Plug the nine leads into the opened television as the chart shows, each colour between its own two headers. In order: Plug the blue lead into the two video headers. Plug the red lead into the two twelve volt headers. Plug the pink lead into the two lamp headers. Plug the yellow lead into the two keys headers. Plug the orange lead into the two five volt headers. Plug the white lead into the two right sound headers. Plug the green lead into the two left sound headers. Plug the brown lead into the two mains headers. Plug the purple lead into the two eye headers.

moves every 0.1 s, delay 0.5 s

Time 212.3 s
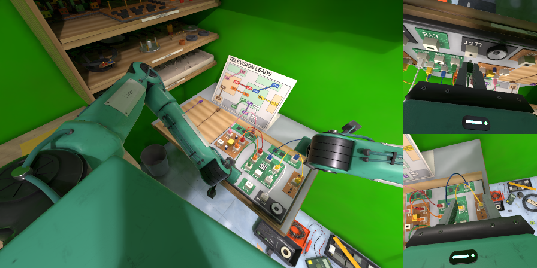C550 R594617324544577547573500432055e643546248 L534656333543577546426500568013e451573365 E532550

L498501496
L498503497
L499504498
L500505499
L500505499
L499505499
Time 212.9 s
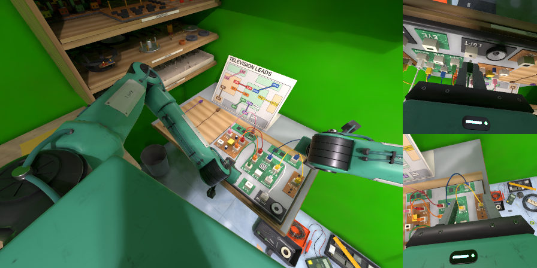C550 R594617325544577547573500432055e643546248 L534657333543578546426500568013e451573365 E532550

L498505499
L498506499
L498507499
L498509500
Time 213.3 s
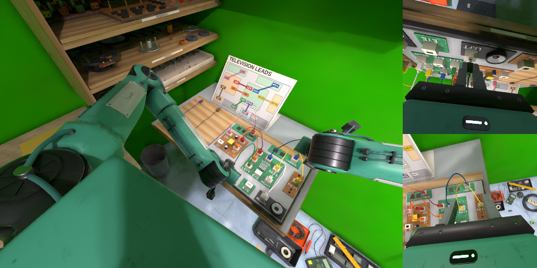C550 R594617325544577547573500432055e643546248 L534659332543577547426500568013e451575365 E532550

L498509500
L499499499500500500500
hold
hold
